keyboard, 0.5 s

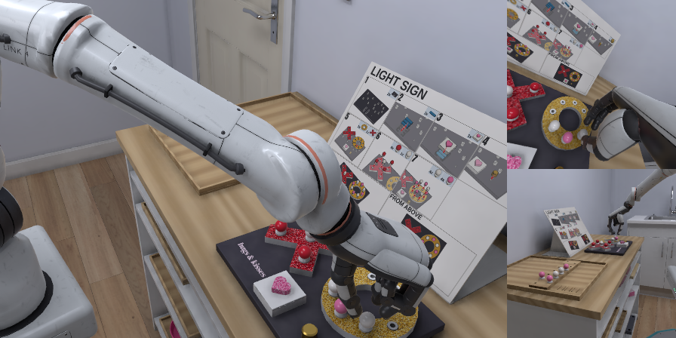R 171 552 489, 0 100 -1, 97 0 22, 22, tips 22 45 176, 35 88 178, 9 89 178, -14 60 82, -31 58 75. Base. Camera 639, 0 54 84, 100 0 0

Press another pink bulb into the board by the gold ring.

> r3 w1 z9 thumb 0 -1 0 index -1 1 0 middle 0 1 0 ring 0 -1 8 little 0 -1 6
